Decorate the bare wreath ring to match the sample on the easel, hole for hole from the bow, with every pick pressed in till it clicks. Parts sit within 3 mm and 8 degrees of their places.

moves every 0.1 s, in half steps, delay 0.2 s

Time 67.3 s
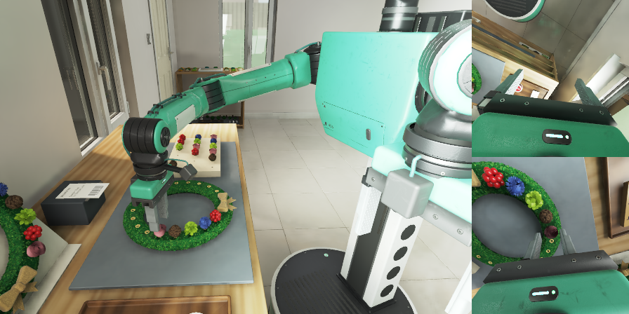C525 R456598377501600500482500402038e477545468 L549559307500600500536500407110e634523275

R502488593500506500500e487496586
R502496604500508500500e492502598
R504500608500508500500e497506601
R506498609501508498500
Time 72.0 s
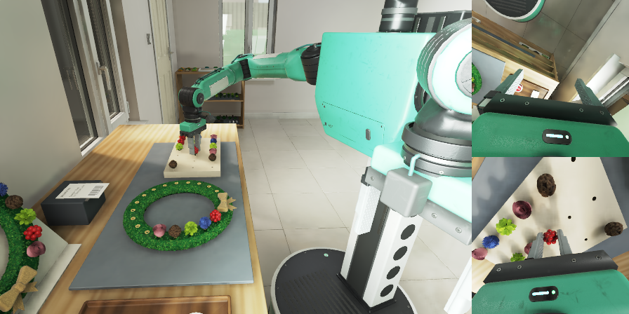C525 R460607492500600500455500411028e510535568 L549558307500600500536500407110e634523275

R502446489
R498448468
R495456443
R492474420
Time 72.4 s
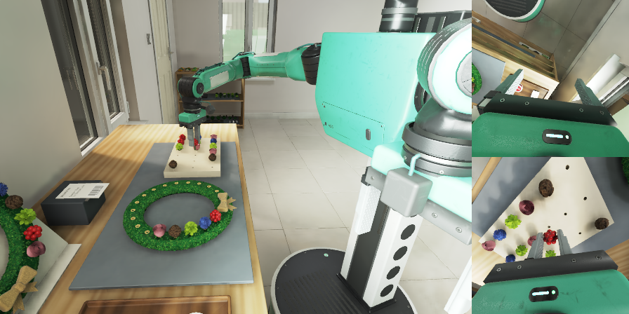C525 R460597490500600500455500411028e510534569 L549558307500600500536500407110e634523275

R488488408
R488498401
R487498398
R490498398e442514415
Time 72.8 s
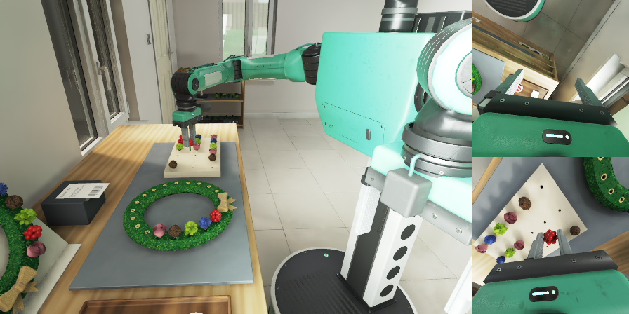C525 R458593473501600500455501411028e500536559 L549558307500600500536500407110e634523275

R490498398e445510413
R490498398e449512410
R490498398e456514407
R490496398e461510406
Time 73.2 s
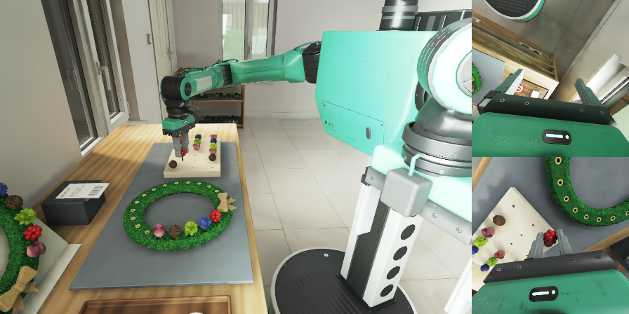C525 R455593449501600500455501411028e485541536 L549559307500600500536500407110e634523275

R493500397e465508404
R493502397
R490498398
R489498399
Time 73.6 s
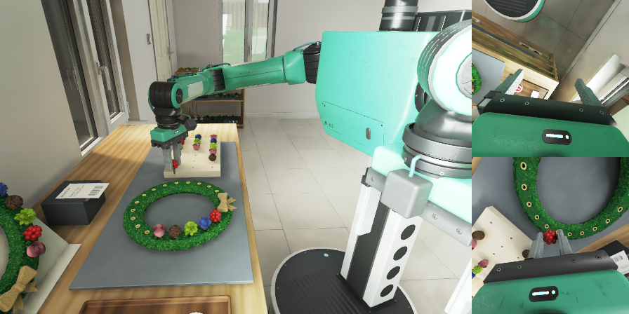C525 R453593429501600500455501411028e479542521 L549559307500600500536500407110e634522275

R488500401
R489500402
R492498406e497494402
R491496410e501490407
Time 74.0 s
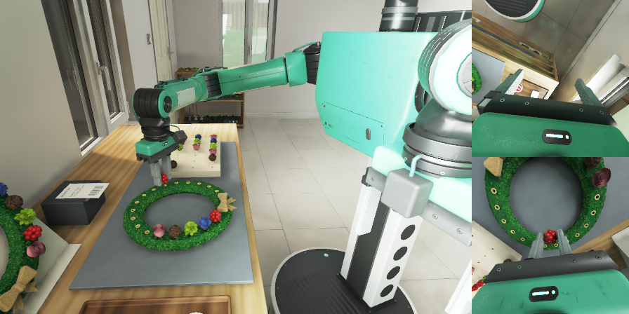C525 R450593407501600501455501411028e474543500 L549558307500600500536500407110e634523275

R490496417e506490410
R492502425e509496416
R494508433
R496516449
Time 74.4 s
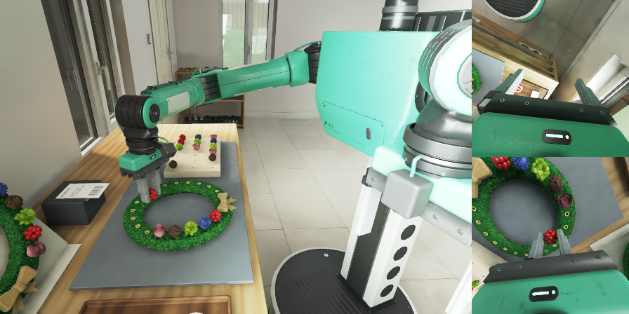C525 R448593388501600501455501411028e474542480 L549558307500600500536500407110e634522275

R499520464
R500526481
R500524493
R500514500
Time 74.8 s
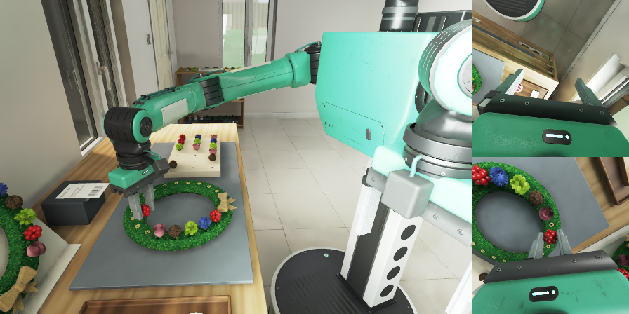C525 R447598378501600500455501411028e477543466 L549558307500600500536500407110e634523275

hold
hold
hold
hold
hold
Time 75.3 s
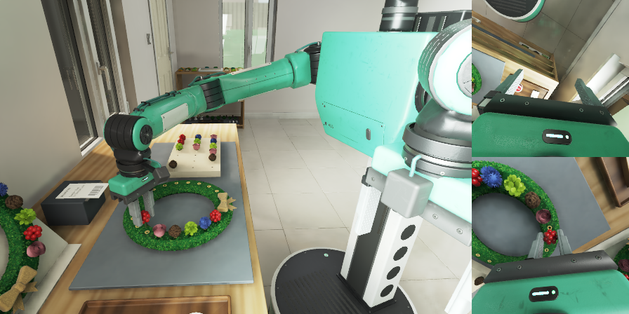C525 R447600377500600500455500411028e477544465 L549558307500600500536500407110e634523275

hold
R501496505
hold
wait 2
R503502502
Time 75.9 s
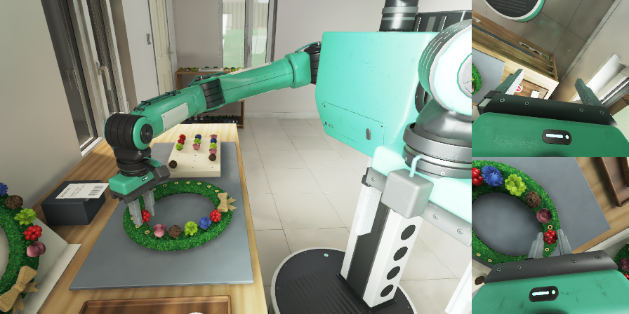C525 R447599378500600500455500411028e477544466 L549558307500600500536500407110e634523275

R502504504
R502508504
R501508505
R501508505
R501508505
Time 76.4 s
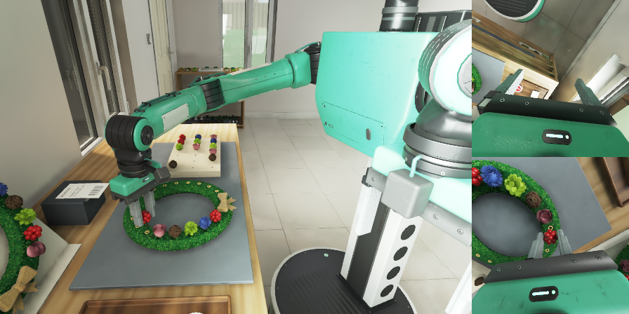C525 R447601378500600500455500411028e477545466 L549558307500600500536500407110e634523275

R501510503
R501510503
R502508501
R502512501
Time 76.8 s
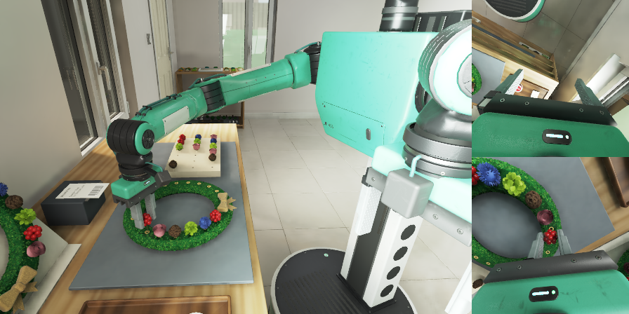C525 R447603378500600500455500411028e477546466 L549558307500600500536500407110e634523275

R502516504
R504514505
R503512507
R502508504
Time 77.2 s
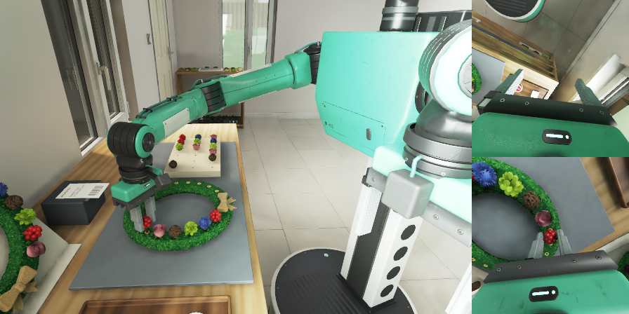C525 R447605378500600500455500411028e478547466 L549559307500600500536500407110e634523275

R502508504
R502508504
R502508504
R503506502
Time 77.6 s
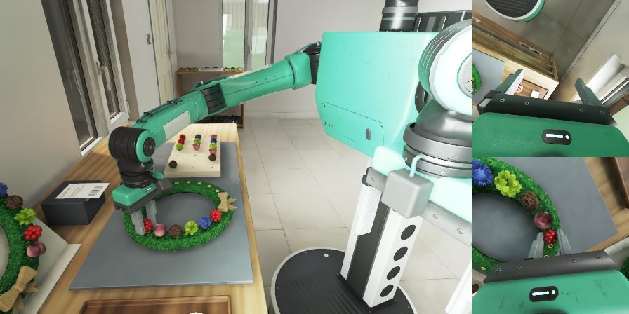C525 R447607378500600500455500411028e478548466 L549558307500600500536500407110e634523275

hold
R503504502
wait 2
R502500504
R502498504
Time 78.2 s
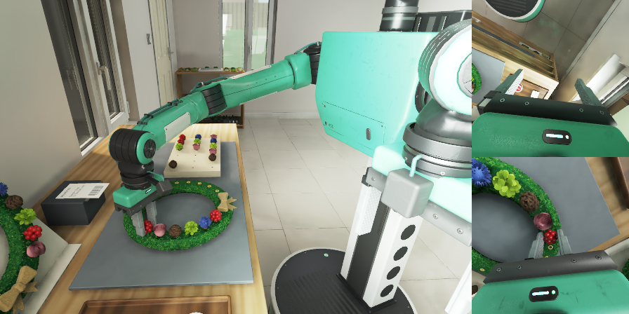C525 R447608378500600500455500411028e478549466 L549559307500600500536500407110e634523275

R502496504
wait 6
R501496503500500500515
R501496503500500500511
hold
hold
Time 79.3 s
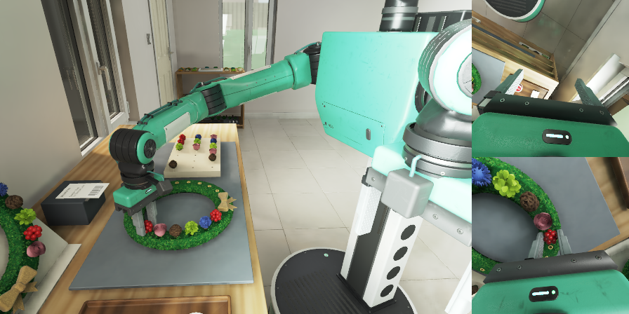C525 R447608378500600500455500411031e478549466 L549558307500600500536500407110e634523275

hold
hold
R502488501
R503476502e498484496
R502462504e496478500
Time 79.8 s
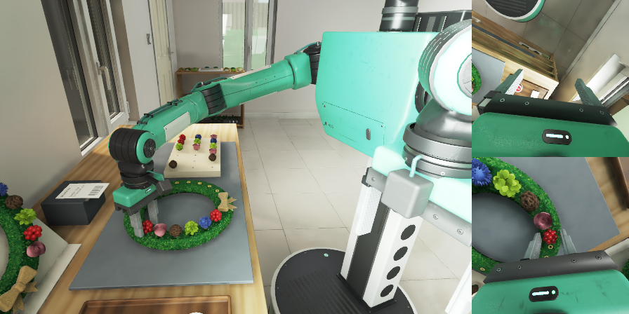C525 R447607378500600500455500411039e478548466 L549558307500600500536500407110e634523275

R502456508e493478503
R504454524500502500500e490482520
R509456543500504500500
R514468569498506499500
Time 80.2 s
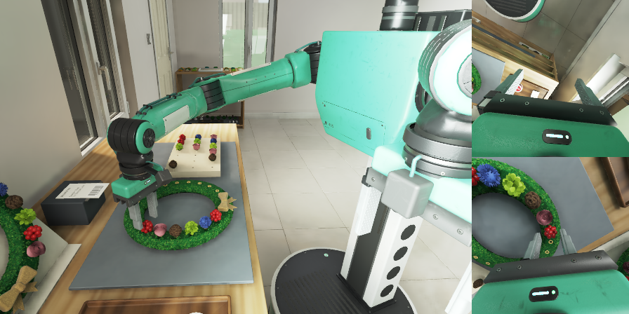C525 R447601379500600500455500411039e477545467 L549559307500600500536500407110e634522275

R518484586498506499500
R520494597501506498500
R524496599501506498500e498504595
R525498602501506498500e502502600
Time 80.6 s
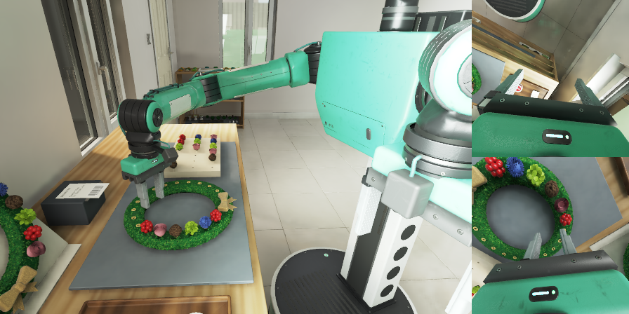C525 R450595391500600499452499412039e474544481 L549558307500600500536500407110e634522275

R525500604501508498500e508502601
R524500606501508498500
R525498604500506500500
R527502606500506500500
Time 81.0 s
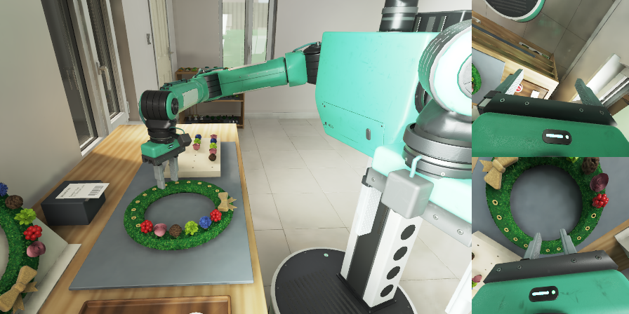C525 R455594415500600500447500415039e476544508 L549558307500600500536500407110e634522275

R526504607501506498500
R526502607501508498500
R527502606501508498500e539486597
R525502604501506498500
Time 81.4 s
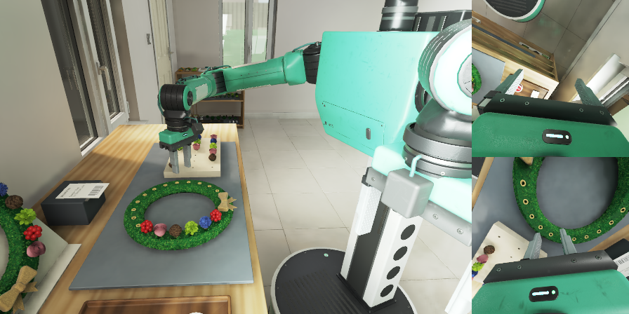C525 R460594434500600499444500417039e480544524 L549558307500600500536500407110e634522275

R524500603500506500500
R524498603500506500500
R525498604501506498500
R525498604501506498500
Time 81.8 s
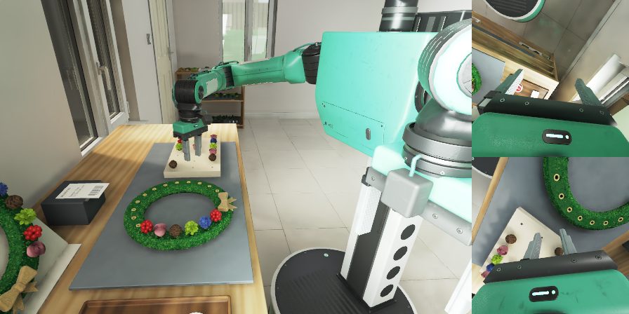C525 R465595455500600499440500420039e490541545 L549558307500600500536500407110e634523275

R525498602500508500500
R525498602500508500500
R523496601500506500500
R523500596501506498500
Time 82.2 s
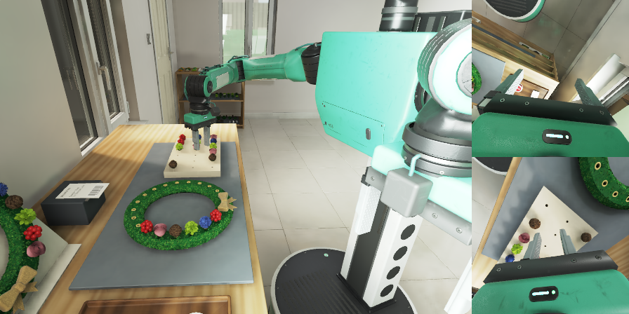C525 R470595477500600499436500423039e505536563 L549558307500600500536500407110e634523275

R522504591501506498500
R520518578500504500500
R518532563500504500500
R512544538
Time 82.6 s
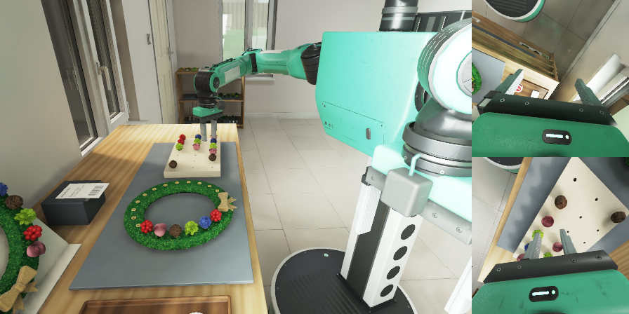C525 R475595497501600499432500426039e522529577 L549558307500600500536500407110e634523275

R505546519502502501500
R501542505
R502534501500502500500
R502524501
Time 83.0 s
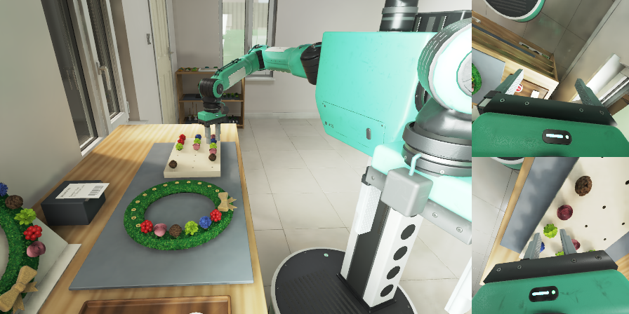C525 R477603506500600500431500428039e528526580 L549558307500600500536500407110e634523275

R502514501
R503506499
hold
hold
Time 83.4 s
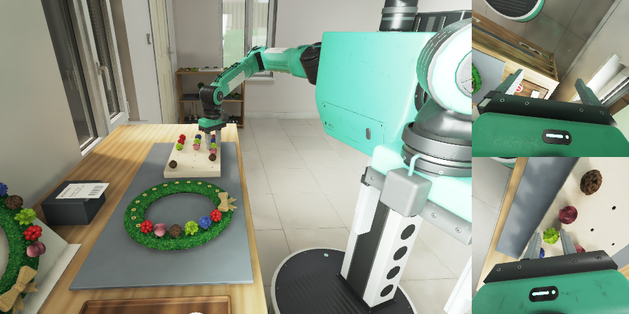C525 R477609506501600500430500428039e527527580 L549558307500600500536500407110e634523275

hold
hold
hold
R501500498
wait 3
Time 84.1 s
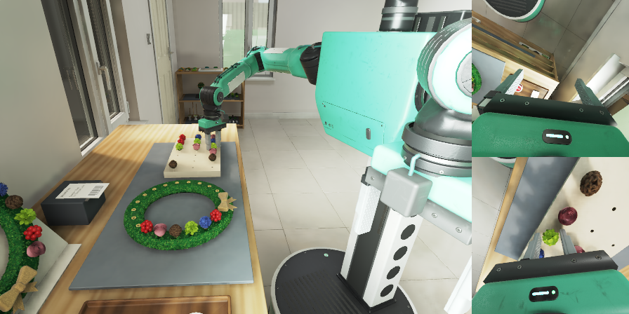C525 R477610506501600500430500428039e527528580 L549558307500600500536500407110e634523275

R503498499500500500461
hold
hold
hold
hold
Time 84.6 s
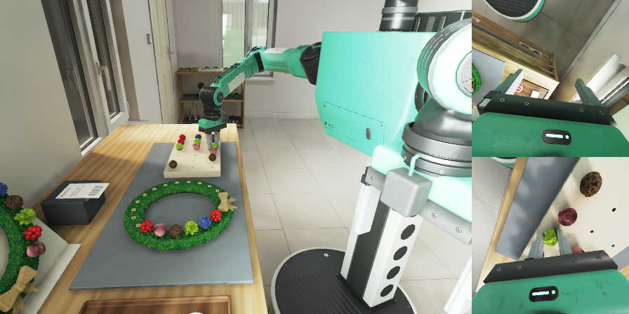C525 R477610506501600500430500428028e527528580 L549558307500600500536500407110e634523275

hold
R502490501
R502480501
R502468501
R503460499
R501452498
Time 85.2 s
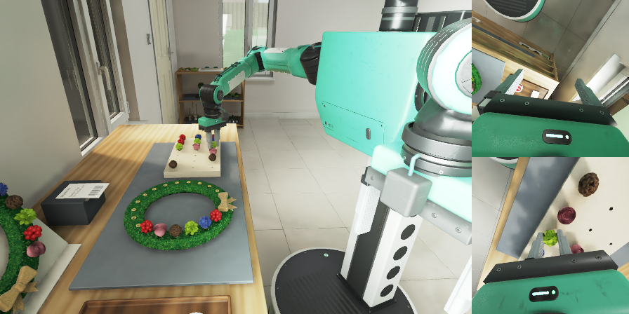C525 R477607506501600499430500428028e527527580 L549558307500600500536500407110e634523275

R500446493
R492448471
R485456448
R476472424e427526458
